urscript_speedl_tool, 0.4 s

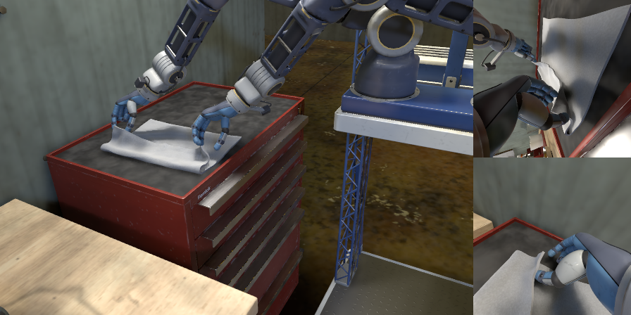R -343 474 1080, -28 84 -46, -85 1 52, 21, tips 12 16 104, 13 63 105, 5 36 62, -9 34 55. L -90 474 958, -31 84 -46, 87 5 -49, 34, tips 12 -16 104, 18 -63 105, 3 -63 105, -11 -62 102. Camera 518, -2 47 88, 100 4 0

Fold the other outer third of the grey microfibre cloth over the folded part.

speedl(in_tool([-0.097, 0.004, -0.067, -0.10, -0.50, 0.33]), a=5) # right
rq_move(190) # right
set_thumb([0.000, 0.000, 0.000]) # right
set_index([0.000, 0.000, 0.000]) # right
set_middle([0.000, 0.000, 0.000]) # right
set_ring([0.000, 0.000, 0.000]) # right
speedl(in_tool([0.082, -0.011, -0.057, -0.15, 0.49, -0.40]), a=5) # left
rq_move(149) # left
set_thumb([0.000, 0.000, 0.000]) # left
set_index([0.000, 0.000, 0.000]) # left
set_middle([0.000, 0.000, 0.000]) # left
set_ring([0.000, 0.000, 0.000]) # left
